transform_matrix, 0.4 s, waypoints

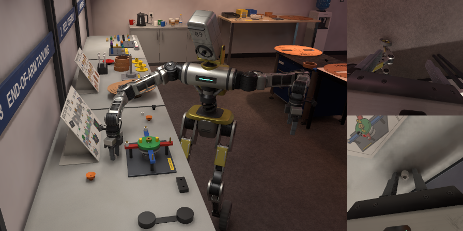R 530 -345 16, 0 0 -100, -100 -3 0, 36. L 199 470 187, 0 0 -100, 99 15 0, 110. Base. Camera 1658 371 877, -85 -30 -43, -35 94 2
right matrix: 0.027 -1.000 -0.003 0.530 -1.000 -0.027 -0.001 -0.345 0.001 0.003 -1.000 0.016; gripper: 0.036
left matrix: -0.145 0.989 0.002 0.199 0.989 0.145 0.001 0.470 0.000 0.003 -1.000 0.187; gripper: 0.110
base: 0.000 0.000 0.000

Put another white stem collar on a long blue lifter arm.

right matrix: 0.027 -1.000 -0.001 0.530 -1.000 -0.027 -0.001 -0.345 0.001 0.001 -1.000 0.016; gripper: 0.000
left matrix: -0.145 0.989 0.003 0.199 0.989 0.145 0.001 0.469 0.000 0.003 -1.000 0.187
